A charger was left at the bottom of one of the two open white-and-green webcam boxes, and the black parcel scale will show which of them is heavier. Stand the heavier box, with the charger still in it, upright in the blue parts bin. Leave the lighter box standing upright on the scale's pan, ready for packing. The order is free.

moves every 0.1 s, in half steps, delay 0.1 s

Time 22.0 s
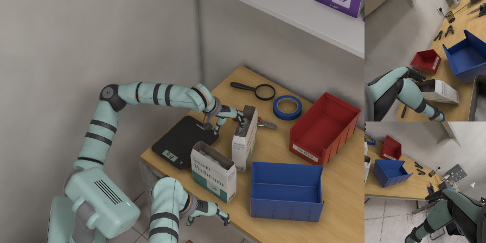C549 R494834444501600501600499507080t513490603i518589604m503589605e464789366 L517856545498600501404498472079t513506604i518415606m504415605e422824553

L522496526500536500500
L521496527501536499500
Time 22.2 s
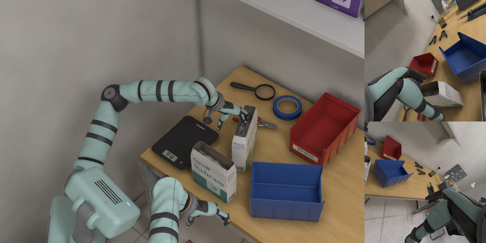C549 R494834444501600501600499507080t513490603i518589604m503589605e464789366 L519856548497600501401497486079t513506604i518415606m504415605e424824552

L524496530501536499500
L524496533501536499500
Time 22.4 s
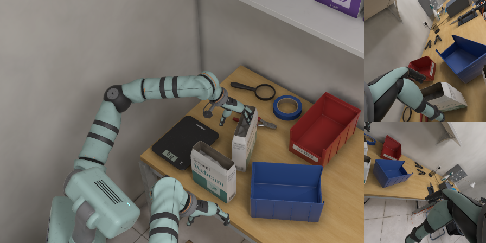C549 R494834444501600501600499507080t513490603i518589604m503589605e464789366 L522856552497600501400497499079t513506604i518415606m504415605e427824551

L527500533501536499500
L528504534501536499500
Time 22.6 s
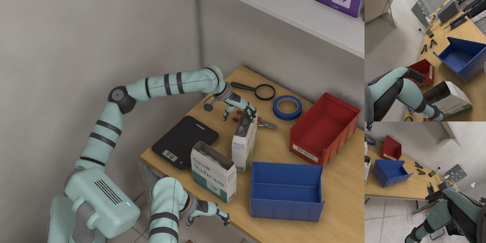C549 R494834444501600501600499507080t513490603i518589604m503589605e464789366 L525856555498600502401497513079t513506604i518415606m504415605e432824549

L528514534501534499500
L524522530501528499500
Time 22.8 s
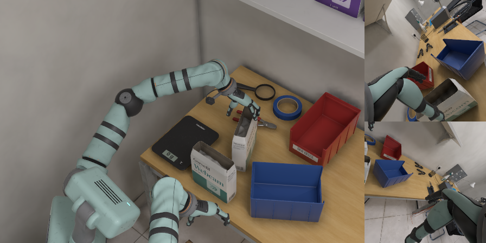C549 R494834444501600501600499507080t513490603i518589604m503589605e464789366 L529857559498600502404498527079t513506604i518415606m504415605e440826545

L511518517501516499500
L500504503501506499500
